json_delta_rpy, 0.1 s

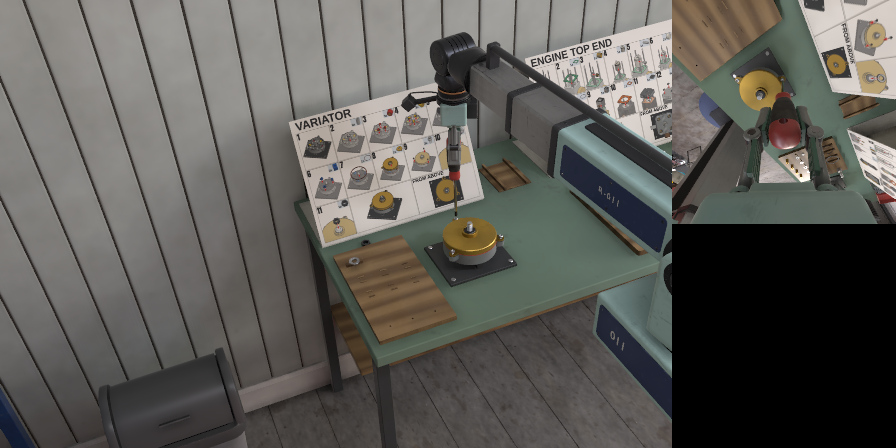R 117 -671 227, 0 0 -100, -48 -88 0, 31. Base. Camera 714 546 1120, -20 -76 -62, -94 33 -11

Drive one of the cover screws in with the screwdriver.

{"arm": {"position": {"x": 0.9, "y": 1.1, "z": 0.1}, "rotation": {"roll": -0.1, "pitch": 0.1, "yaw": 12.5}, "grip": 0.24}}
